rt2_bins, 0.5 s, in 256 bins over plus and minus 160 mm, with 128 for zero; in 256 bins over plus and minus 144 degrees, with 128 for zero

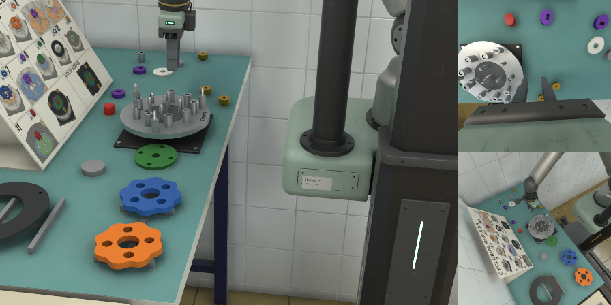R 243 477 104, 3 4 -100, 100 8 3, 28. Camera -1028 182 614, 86 12 -49, 14 -99 1

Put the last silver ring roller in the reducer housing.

0 220 180 118 133 128 114 191
